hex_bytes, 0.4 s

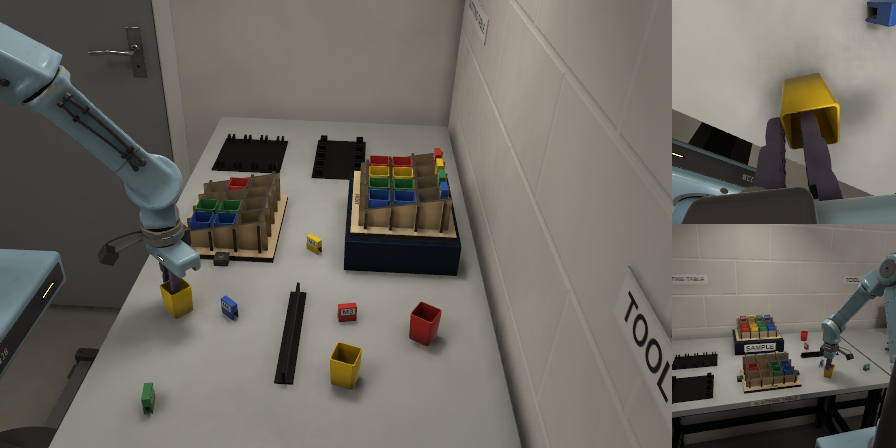R -275 673 836, 0 100 0, 70 0 -71, 13. Base. Camera 731, 1 55 83, 100 -2 0

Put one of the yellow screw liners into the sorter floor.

801807800800800800FFF800800800
